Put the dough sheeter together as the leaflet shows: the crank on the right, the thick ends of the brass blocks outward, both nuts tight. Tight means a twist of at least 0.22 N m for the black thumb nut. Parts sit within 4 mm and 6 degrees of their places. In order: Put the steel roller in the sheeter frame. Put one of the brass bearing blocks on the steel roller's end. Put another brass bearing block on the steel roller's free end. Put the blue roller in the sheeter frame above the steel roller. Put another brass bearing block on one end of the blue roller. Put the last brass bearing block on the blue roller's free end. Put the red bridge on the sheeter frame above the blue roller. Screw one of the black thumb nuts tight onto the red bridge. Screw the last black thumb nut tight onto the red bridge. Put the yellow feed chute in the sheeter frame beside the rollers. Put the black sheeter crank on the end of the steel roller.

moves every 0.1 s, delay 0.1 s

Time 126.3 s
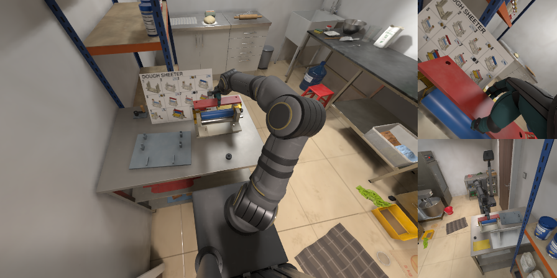C555 R509621400497600500482500598050t512508604i518569605m503570605e543552304 E489555

R500504500
R500505500
R501505500
R501504500
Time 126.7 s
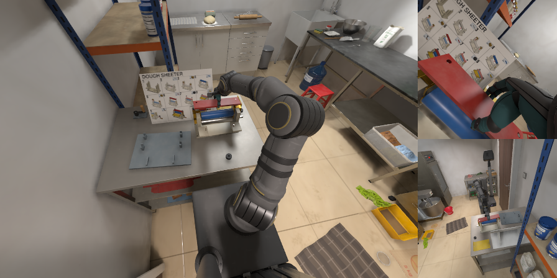C555 R509623400497600500482500598050t511508604i518569605m503570605e543552305 E489555

hold
R500500500
hold
hold
R500494500
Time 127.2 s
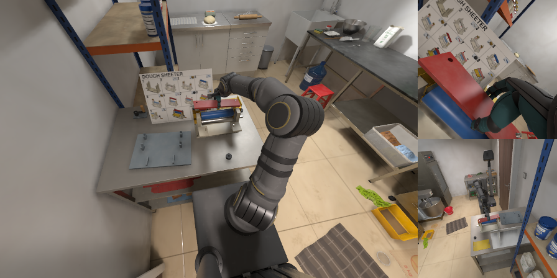C555 R509624401497600500482500598050t512508604i518570605m503570606e543552305 E489555

R500490500
R500486500
R500486499
R501489500
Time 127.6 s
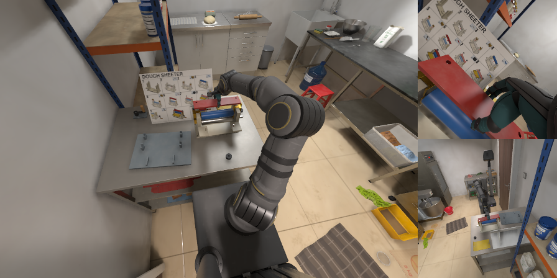C555 R509621400497600500482500598050t511508604i518569605m503570606e543552305 E489555

hold
R501497500
Rt504536491
hold
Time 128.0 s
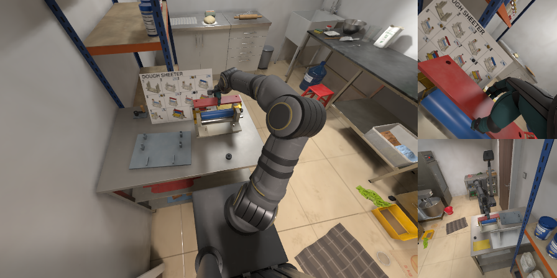C555 R509619400497600500482500598050t511508604i518570605m503570606e543552304 E489555

R500499500
R500501500501501499500
R499502500501501498500
R500502500501501498500
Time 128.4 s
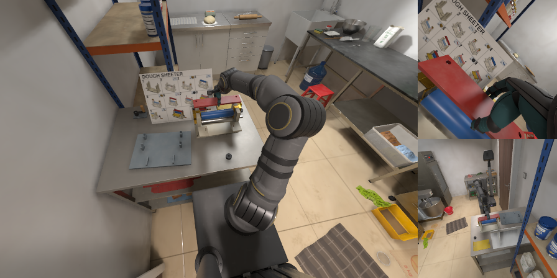C555 R509620400498600500483499599050t512508604i518569605m503570606e543552304 E489555

R500500500
hold
hold
R501499500
R501501500
